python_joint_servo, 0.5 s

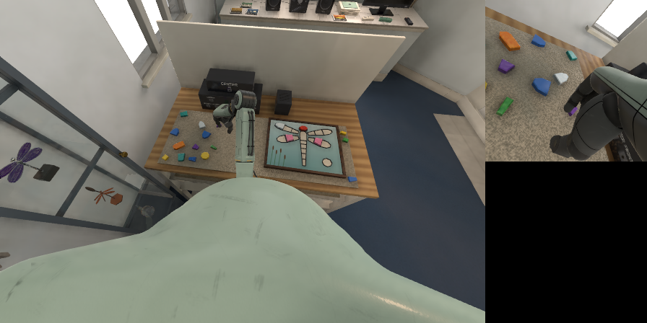R joints -6 25 100 28 -99 -40, 632 167 81, 0 -1 -100, 54 84 -1, 29, tips 20 23 149, 20 90 150, 8 52 90, -13 48 79. Torso joints 565. Camera 94 7 747, 47 5 -88, 12 -99 0
arm.servo_j([-0.109, 0.433, 1.752, 0.486, -1.731, -0.705])
arm.gripper.move(0.029)
arm.move_thumb(0.020, 0.023, 0.149)
arm.move_index(0.020, 0.090, 0.150)
arm.move_middle(0.008, 0.052, 0.090)
arm.move_ring(-0.013, 0.048, 0.079)
torso.move(0.565)

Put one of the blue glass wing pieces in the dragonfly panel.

arm.servo_j([-0.249, 0.482, 1.603, 0.510, -1.660, -0.791])
arm.move_ring(-0.013, 0.049, 0.079)
